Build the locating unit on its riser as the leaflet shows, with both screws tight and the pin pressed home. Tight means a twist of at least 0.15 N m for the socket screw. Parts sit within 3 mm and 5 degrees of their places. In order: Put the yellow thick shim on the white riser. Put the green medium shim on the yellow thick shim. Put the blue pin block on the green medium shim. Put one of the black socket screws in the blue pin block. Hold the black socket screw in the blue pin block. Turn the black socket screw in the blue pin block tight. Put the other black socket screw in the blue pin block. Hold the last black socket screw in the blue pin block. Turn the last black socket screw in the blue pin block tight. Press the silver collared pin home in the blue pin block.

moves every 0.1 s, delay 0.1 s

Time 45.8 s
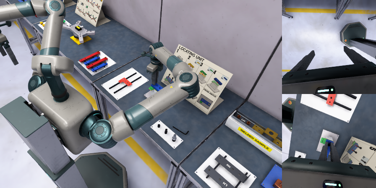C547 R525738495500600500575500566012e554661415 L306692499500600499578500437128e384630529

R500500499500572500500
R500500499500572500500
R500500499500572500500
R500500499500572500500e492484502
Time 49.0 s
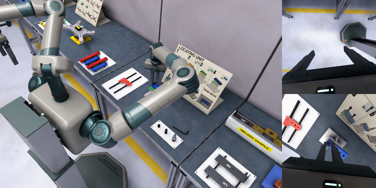C547 R525738494500600500600500491022e553659414 L306692499500600500578500437128e384630529

R500500499500428500500e504514502
R500499499500428500500e504513502
R500500498500428500500e505515502
R500499498500428500500e504514502
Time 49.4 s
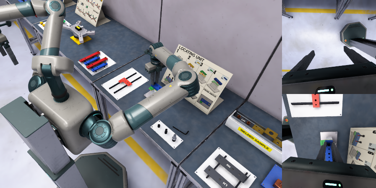C547 R525738494500600500572500569022e555663415 L306692499500600500578500437128e384630529

R500500499500428500500e504514502
R500499499500429500500e503514502
R500499499500429500500e503513502
R500500499500428500500e502512502
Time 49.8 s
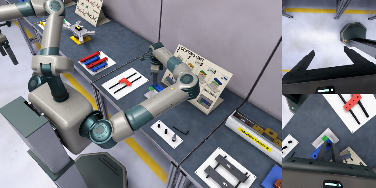C547 R525738495500600500496500600022e556668415 L306692499500600500578500437128e384630529

R499499499500428500500
R499499499500428500500
R500499498500428500500
R500499498500428500500e502510502
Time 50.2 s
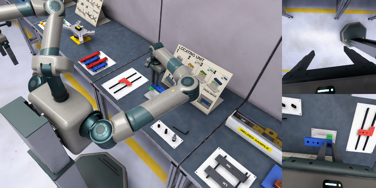C547 R525738495500600500422500562022e557672415 L306692499500600500578500437128e384630529

R500500498500433500500e501508502
R500499499501454500500
R500499499501477500478
R500499499500495499500
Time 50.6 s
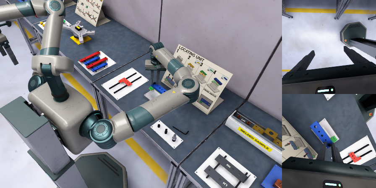C547 R525738495500600500400500497022e557674415 L306692499500600500578500437128e384630529

R500499499500507499500
R500499499500529499500
R500500499500550500500
R500499499500565500500e498492500
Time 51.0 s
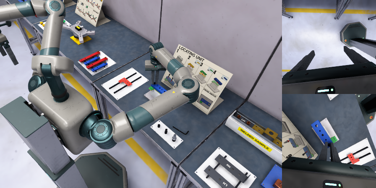C547 R525738495500600500401500512012e557673416 L306692499500600500578500437128e384630529

R500499499500570500500e497490500
R501499499500571500500e497489500
R501500499500572500500e498490500
R501500499500572500500e498490500
